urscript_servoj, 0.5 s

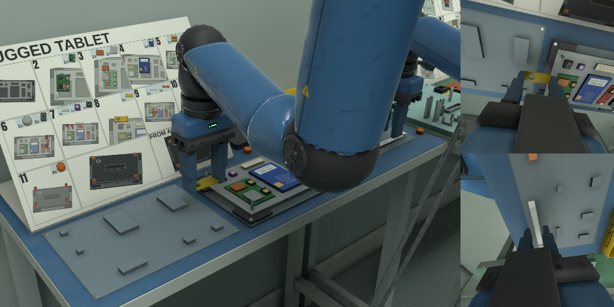R joints 18 -6 104 0 -99 -108, 384 -315 38, -1 0 -100, 100 0 -1, 24. L joints -12 2 99 -1 -101 11, 440 141 54, -1 1 -100, -1 -100 -1, 51. Torso joints 751. Base. Camera -173 591 487, 69 -57 -45, -64 -77 0
servoj([0.3129, -0.0985, 1.8211, -0.0056, -1.7274, -1.8805]) # right
rq_move(189) # right
servoj([-0.2095, 0.0360, 1.7248, -0.0098, -1.7681, 0.1984]) # left
rq_move(117) # left
set_torso([0.751])
set_base([0.000, 0.000, 0.0000])

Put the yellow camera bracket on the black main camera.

servoj([0.3126, -0.0996, 1.8229, -0.0050, -1.7276, -1.8801]) # right
servoj([-0.3607, 0.1679, 1.5417, -0.0002, -1.7129, 0.3522]) # left
rq_move(145) # left
set_base([0.000, 0.000, 0.0001])
